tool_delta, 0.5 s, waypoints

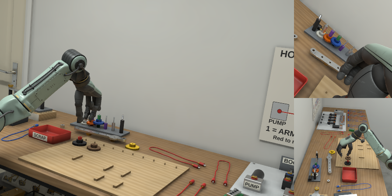R -214 324 1301, 1 100 1, 40 -1 92, 34, tips 19 30 148, 31 83 150, 8 83 150, -13 48 80. Base. Camera 439, 2 17 99, 99 -12 0

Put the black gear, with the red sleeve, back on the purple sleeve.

R489464541501500500500t500500500i500500500m500501500r500500500 B500500500
